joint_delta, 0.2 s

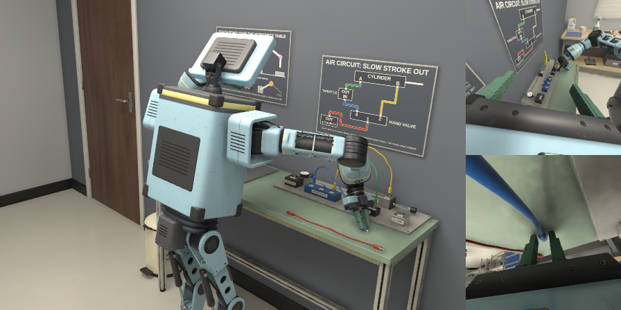R joints 101 61 -124 94 70 -88 -24, 372 -525 17, -26 -53 -81, 90 -44 0, 22. L joints 80 55 -23 122 -70 66 -17, 390 159 499, 34 -88 -32, -93 -26 -26, 110. Torso joints 499. Base. Camera -1138 -1263 812, 68 66 -31, 70 -71 2

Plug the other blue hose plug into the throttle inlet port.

R500501500501500500501479
